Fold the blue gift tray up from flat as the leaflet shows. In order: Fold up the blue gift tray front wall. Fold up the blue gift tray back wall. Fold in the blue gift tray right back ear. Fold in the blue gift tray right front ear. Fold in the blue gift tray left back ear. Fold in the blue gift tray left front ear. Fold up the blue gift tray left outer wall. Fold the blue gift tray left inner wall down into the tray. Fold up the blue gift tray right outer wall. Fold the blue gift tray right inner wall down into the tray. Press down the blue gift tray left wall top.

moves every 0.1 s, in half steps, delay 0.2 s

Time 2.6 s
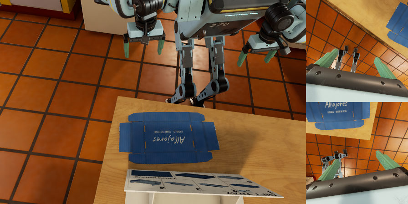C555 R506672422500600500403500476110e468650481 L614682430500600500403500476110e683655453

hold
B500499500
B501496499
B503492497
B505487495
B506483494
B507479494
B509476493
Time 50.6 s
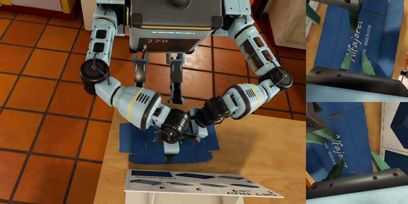C555 R533730354500600503507503400080e467673393 L548733374457590497493500600030e637690415

R500516494
R500516494
R502512494
R502510496
hold
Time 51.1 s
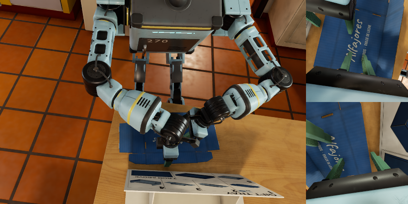C555 R533734352500600503507503400080e468675393 L548733374457590497493500600030e637690415

hold
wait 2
R500504498
hold
R500506500
R500506498
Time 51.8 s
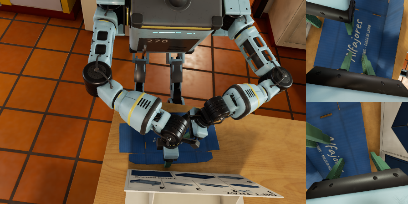C555 R533735352500600503507503400080e469676393 L548733374457590497493500600030e637690415

R500506498
hold
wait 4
R500506500
R500506502
R500506504
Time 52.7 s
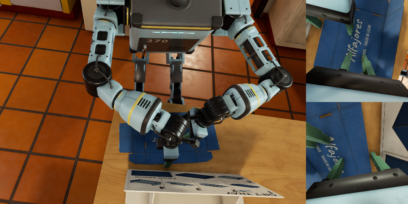C555 R533735352500600502507502400080e469676393 L548733374457590497493500600030e637690415

hold
R500506506
hold
R500506504
hold
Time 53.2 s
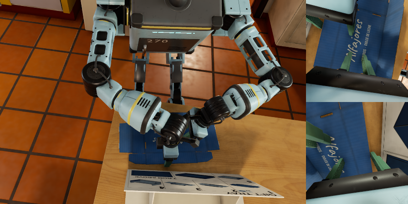C555 R533735353500600502507502400080e468676393 L548733374457590497493500600030e637690415

hold
hold
R500506502
R500506504
hold
R500506506
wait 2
R500502504
R500500504
R500496504
R500494504
R500492504
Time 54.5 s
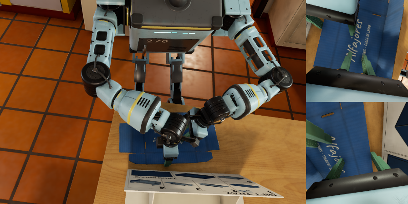C555 R533735353500600502507502400081e467676393 L548733374457590497493500600030e637690415

R500490506
R500490506
R500490508
R500490508
hold
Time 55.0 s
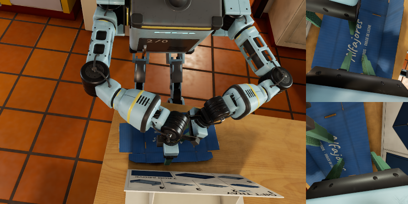C555 R533732354500600502507502400081e467675393 L548733374457590497494500600030e637690415

R500496506
hold
hold
hold
R500500506
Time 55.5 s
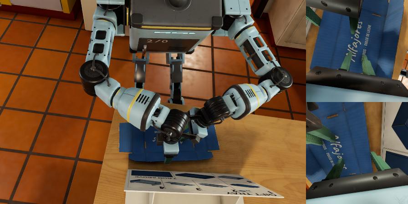C555 R533731354500600502507502400081e466674393 L548733374457590497494500600030e637690415

R500496508
R500492510
R500492510
R499492512
R499492512
R499492514
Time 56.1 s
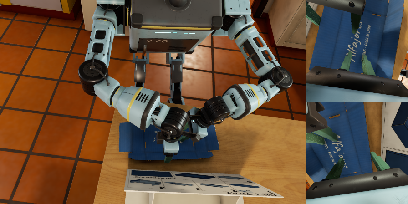C555 R533729355500600501507501400081e466673393 L548733374457590497494500600030e637690415

R501492514
R501492514
R501494514
R501496514
R499498512
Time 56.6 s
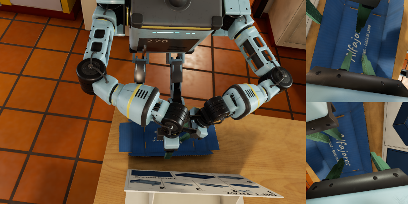C555 R533726358500600501507501400081e464672393 L548733374457590497494500600030e637690415

hold
R500502504
hold
hold
R500506508
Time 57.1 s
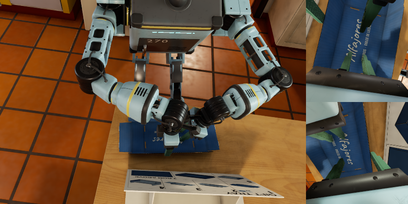C555 R532725360500600502507502400080e463672393 L548733374457590497494500600030e637690415

R497508514
R497508522
R497508526
R497508524
R497506520
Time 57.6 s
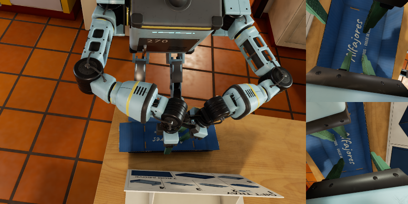C555 R532726362500600502507502400080e462672393 L548733374457590497494500600030e637690415

R499506516e494496500
R499506516
R499506514
R499508514
R497508512
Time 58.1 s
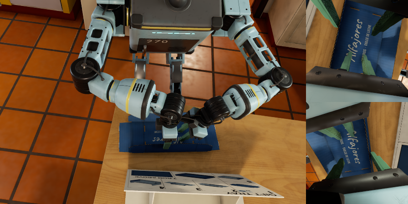C555 R531727368500600502507502400080e459672393 L548733374457590497494500600030e637691415

R497508512
R498510510
R500512508
R500512506
R500512504
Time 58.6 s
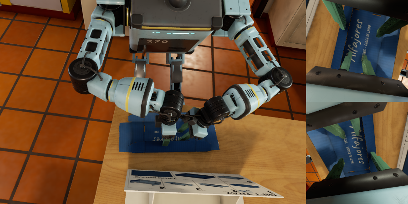C555 R531728371500600502507502400080e457673394 L548733374457590497494500600030e637691415

R500512504
R500512506
R500512504
hold
hold
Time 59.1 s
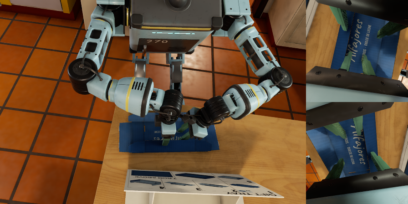C555 R531729372500600501507501400081e457674394 L548733374457590497494500600030e637691415

hold
hold
hold
hold
hold
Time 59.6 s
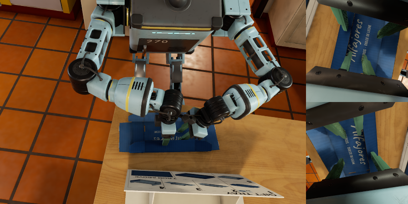C555 R531730372500600501507501400081e457674394 L548733374457590497494500600030e637691415

hold
R500508500
R502506498
R502502494
R503498488
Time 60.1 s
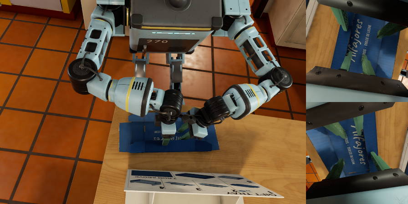C555 R531730372500600501507501400080e457674394 L548733374457590497494500600030e637691415

R503494484
R501490482
R499488480
R497486478
R497484476
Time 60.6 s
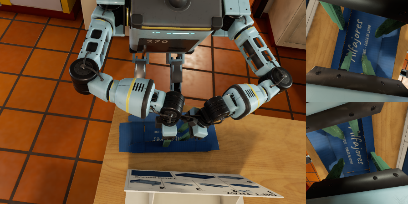C555 R531728370500600502507502400080e458673393 L548733374457590497494500600030e637691415

R499484474
R499486478
R499492484
hold
hold
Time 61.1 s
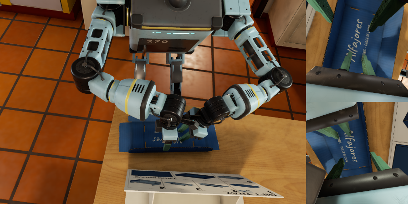C555 R531724364500600503507503400080e460671393 L548733374457590497494500600030e637691415

hold
R490494494498500500485
R480488489498500500470
R471486483496500500500
R463488478496500500475e474484505
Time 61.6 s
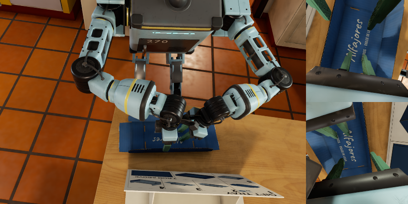C555 R530723363500600502507502400073e460671393 L548733374457590497494500600030e637691415

R455492472
R450498466500500500481
R446502459
R444500455500500500481
R446502459
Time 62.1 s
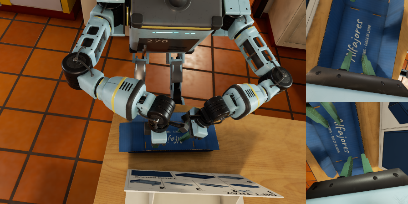C555 R520720357500600500507500400019e453669395 L548733374457590497493500600030e637691415

R453506468
R463516476
R475526485
R482536489
R486542491
